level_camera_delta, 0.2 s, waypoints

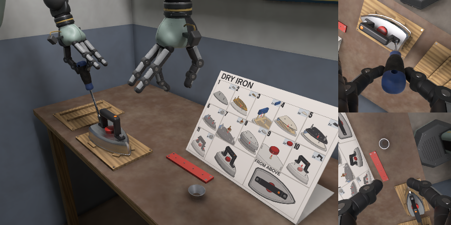R 18 218 619, 0 100 0, -91 0 -42, 36, tips 0 -28 145, 23 102 130, 0 26 146, -23 102 129. L -301 279 949, 25 96 -8, -88 27 40, 25, tips 0 22 144, 23 -87 141, 0 -21 146, -23 -83 143. Base. Camera 550, 0 43 90, 100 1 0

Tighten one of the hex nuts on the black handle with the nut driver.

R500500500500500500501t500499500i500501500m500500500r500501499 L502500499497489501485t500475489i500498499m500538480r500495496 B500500500
